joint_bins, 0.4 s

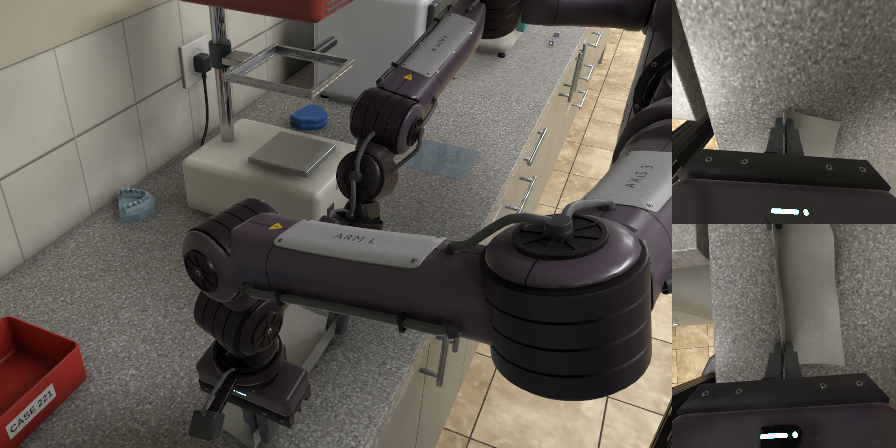R joints 89 -13 -111 71 -45 7 -92, 421 248 21, -1 42 -91, 100 0 -1, 3. L joints 98 80 -114 94 -70 7 14, 422 444 21, 2 -14 -99, 100 0 2, 3. Torso joints 795. Camera 144 852 647, 35 -74 -57, -90 -43 2

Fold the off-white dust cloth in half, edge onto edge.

128 127 128 127 128 128 128 60 128 128 128 128 129 128 128 60 128
